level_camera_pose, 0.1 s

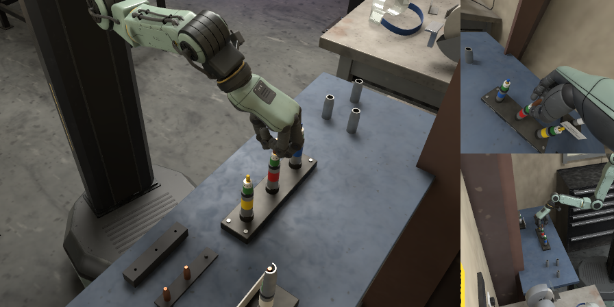R 88 612 648, 6 100 3, 90 -4 -44, 14, tips 20 40 149, 31 73 150, 8 73 150, -13 49 80. Base. Camera 767, 0 70 71, 100 0 0
R522653412506600503590496456014t500500500i500500500m500500500r500500500 B500500500

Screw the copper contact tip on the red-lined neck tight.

R522653412506600503598495481014m500501500
